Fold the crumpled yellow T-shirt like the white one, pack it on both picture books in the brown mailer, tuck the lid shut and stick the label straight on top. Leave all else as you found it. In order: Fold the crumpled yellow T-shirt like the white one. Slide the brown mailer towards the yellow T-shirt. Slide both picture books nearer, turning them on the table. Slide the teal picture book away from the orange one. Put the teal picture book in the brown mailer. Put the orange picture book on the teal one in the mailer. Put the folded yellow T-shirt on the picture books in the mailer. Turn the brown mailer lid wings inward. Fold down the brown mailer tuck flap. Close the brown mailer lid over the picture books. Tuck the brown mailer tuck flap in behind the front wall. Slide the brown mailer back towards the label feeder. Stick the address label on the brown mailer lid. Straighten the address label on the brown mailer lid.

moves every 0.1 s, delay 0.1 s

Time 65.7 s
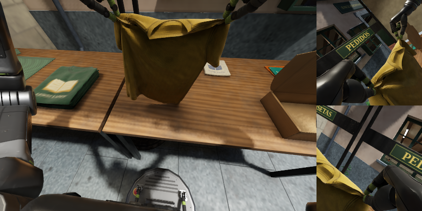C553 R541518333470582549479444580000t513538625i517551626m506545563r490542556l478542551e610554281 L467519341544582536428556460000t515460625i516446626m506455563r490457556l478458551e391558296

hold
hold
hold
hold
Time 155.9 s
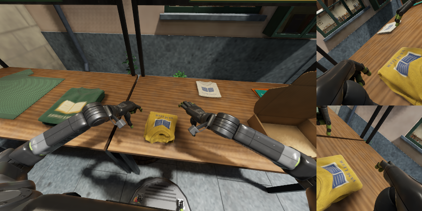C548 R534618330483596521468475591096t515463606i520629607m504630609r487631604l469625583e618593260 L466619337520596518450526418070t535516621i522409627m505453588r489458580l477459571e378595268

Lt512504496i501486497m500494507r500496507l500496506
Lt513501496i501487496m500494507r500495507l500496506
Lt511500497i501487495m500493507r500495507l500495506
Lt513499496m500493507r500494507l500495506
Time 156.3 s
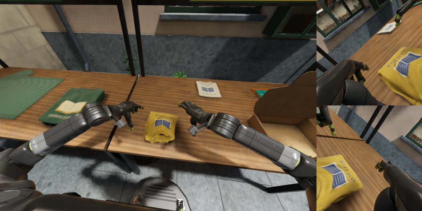C548 R534618330483596521468475591096t515463606i520629607m504630609r487631604l469625583e618593260 L466619337520596518450526418088t550522615i523391623m505446597r489453589l476455579e378595268

Lt512499495i500492496m500492506r500493507l500494505
Lt513499494i501492495m500492506r500493506l500494505
R500494500e498501497 L501494499t512499494i501492495m500491506r500492506l500494505e500495500
R500486499e493501494 L501485499t507499497i501491495m500491505r499492506l499493505e502489499
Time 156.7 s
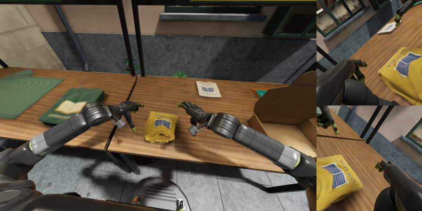C548 R534618330483596521468475591096t515463606i520629607m504630609r487631604l469625583e618593260 L466619337520596518450526418096t565521609i524381617m505436605r489445597l476448586e378595268

R500476499501500500500e490498491 L501476499t506499497i501489493m500490505r499492505l499493504e503483498
R500472499e489494492 L500472499t508498496i501491493m500490504r499491505l499492504e503480498
R500471500e489492494 L500471499t510498494i500494495m500489504r500491504l499492503e503479499
R500474500e488493494 L500474500t509498494i500495496m499489503r500490504l499492503e503480498
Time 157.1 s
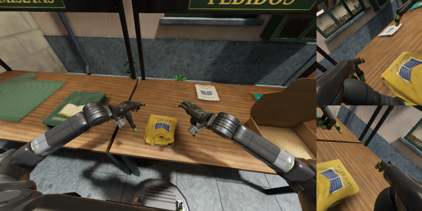C547 R534617332483596522468474591096t515463606i521629607m504630609r487631604l469625583e615600259 L466617339520596518450526418096t575519604i525369610m505424611r488434604l475439592e379597269

R500480500e488493492 L501480500t510498492m499489502r500490503l499492503e504482496
Re490499491 Lt509498493m500488502r500490503l499491502e503489496
Lm500488501r499489502l499491502
L500500500t506498496i500499499m500488501r499489502l499491501
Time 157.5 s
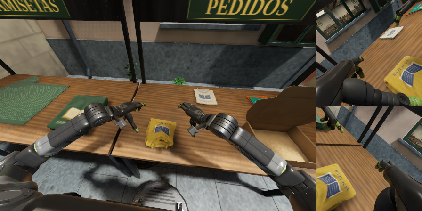C546 R534619333483596522468474591096t515463606i521629607m504630609r487631604l469625583e611606258 L467619340520596518450526418096t587516596i525365606m505409615r488422608l474429595e381599269

R501499500500500500500 Lt507497494m500488500r499489501l498491501
Lt508497493m500490500r499489500l498491500
Lt508496492m500492500r500490500l499493500
R501499500499501501500 L502499499499498499500t506497493m500495501r500492501l499495501
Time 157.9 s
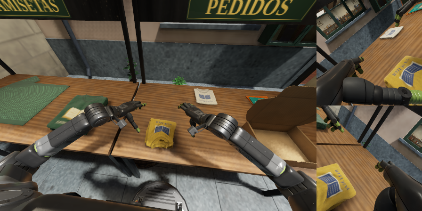C546 R534619333483596521468474591096t515463606i521629607m504630609r487631604l469625583e610606257 L467619340520596518450526418096t596513589i525365606m505395615r486408610l472417596e381598269

R503499499498504502500 L504499499498495498500t507497492m500496501r500495501l500496501
R505499498496508504500 L508499498495492497500t506498493m500496501r500496501l500497501
R507499497494512506500 L513500497493488495500t506496493m500496501r500496501l500497501
R509499498493515508500 L516500497491486494500t507495490m500496501r500496501l500497501
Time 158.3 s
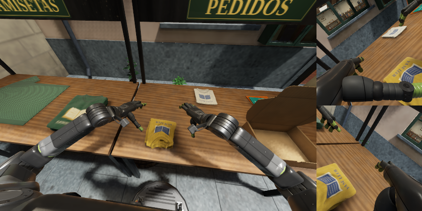C546 R535619333481596519475476594096t515463606i521629607m504630609r487631604l469625583e610606257 L468619340522596515456524413096t604510579i525365606m504390616r486401611l471412597e383600270

R510500497492516509500 L517500497491484494500t507495490m500496501r500496501l499497501
R510500497492516509500 L516499497490484494500t506497491m500496501r500496501l499497501
R510500497492516509500 L517499496490484494500t505496492m500496501r500496501l499496500
R510500497492516508500 L516499496490484494500t506495489m500496500r499496501l500496500
